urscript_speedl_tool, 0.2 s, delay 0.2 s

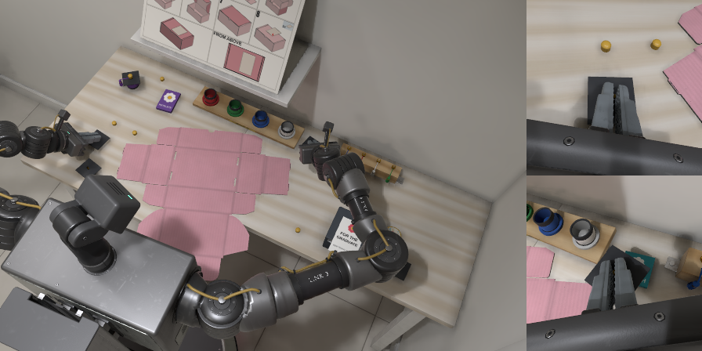R 183 1250 811, -9 67 74, 99 0 13, 5. L -508 1331 879, 55 64 53, 69 0 -72, 5. Camera 2138, 2 87 49, 100 -3 0

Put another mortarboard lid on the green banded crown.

speedl(in_tool([0.040, -0.030, 0.063, 0.15, -0.02, -0.14]), a=5) # right
rq_move(249) # right
speedl(in_tool([0.000, 0.000, 0.000, 0.00, 0.00, 0.00]), a=5) # left
rq_move(249) # left
